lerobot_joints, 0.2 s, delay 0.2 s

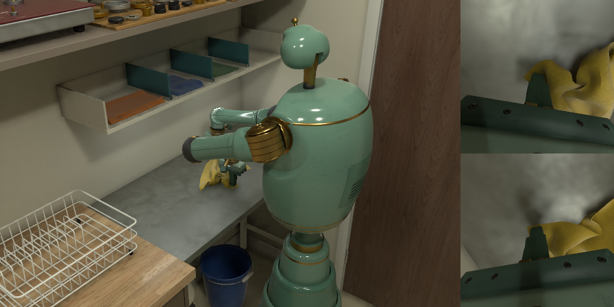R joints 58 7 -36 36 63 -94 -57, 606 -194 874, 8 6 -100, -98 -16 -9, 0. L joints 73 3 -105 82 89 -76 17, 396 -62 875, 5 -13 -99, 100 1 5, 0. Torso joints 420. Base. Camera -620 1250 1919, 54 -69 -48, -79 -61 -1
{"right_j1.pos": 58.1, "right_j2.pos": 6.8, "right_j3.pos": -36.5, "right_j4.pos": 35.8, "right_j5.pos": 63.1, "right_j6.pos": -93.8, "right_j7.pos": -57.0, "right_grip.pos": 0, "left_j1.pos": 72.6, "left_j2.pos": 3.2, "left_j3.pos": -105.1, "left_j4.pos": 81.8, "left_j5.pos": 89.5, "left_j6.pos": -76.1, "left_j7.pos": 17.0, "left_grip.pos": 0, "t1.pos": 419.5, "forward.pos": 0.0, "left.pos": 0.0, "turn_left.pos": 0.0}

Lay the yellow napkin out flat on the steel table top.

{"right_j1.pos": 57.6, "right_j2.pos": 6.9, "right_j3.pos": -36.4, "right_j4.pos": 36.7, "right_j5.pos": 63.1, "right_j6.pos": -94.1, "right_j7.pos": -55.7, "right_grip.pos": 0, "left_j1.pos": 73.0, "left_j2.pos": 7.0, "left_j3.pos": -106.7, "left_j4.pos": 88.6, "left_j5.pos": 88.0, "left_j6.pos": -76.9, "left_j7.pos": 20.8, "left_grip.pos": 0, "t1.pos": 419.4, "forward.pos": 0.0, "left.pos": 0.2, "turn_left.pos": 0.0}
